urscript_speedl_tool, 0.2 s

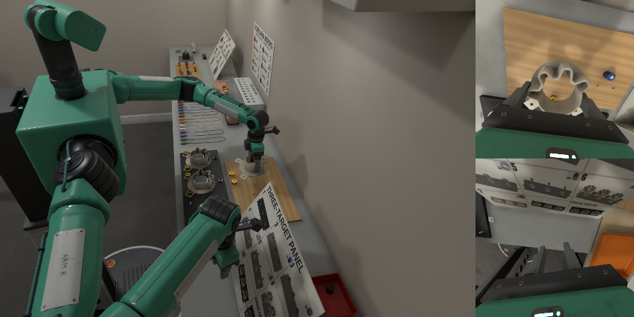R -22 702 419, 0 100 0, 48 0 -88, 36. L 96 796 976, -1 100 0, 19 0 -98, 96. Base. Camera 900, 2 62 78, 100 -3 0

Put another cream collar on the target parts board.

speedl(in_tool([0.000, 0.000, 0.000, 0.00, 0.00, 0.00]), a=5) # right
rq_move(171) # right
speedl(in_tool([0.092, -0.065, 0.109, 0.00, 0.00, 0.00]), a=5) # left
rq_move(55) # left
set_base([0.000, 0.000, 0.00])
